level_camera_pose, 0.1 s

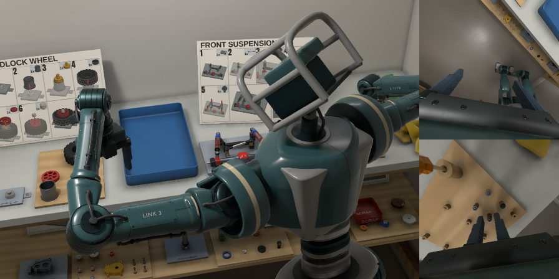R 472 1176 1631, 0 100 0, 84 0 -54, 23. L -283 905 1139, 0 100 0, 79 0 62, 110. Base. Camera 1213, -2 58 81, 100 3 0
R618794658500600500584500446023 L429726535500600500579500562110 B500500500

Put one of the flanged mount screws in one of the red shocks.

R618794658500600500584500446002
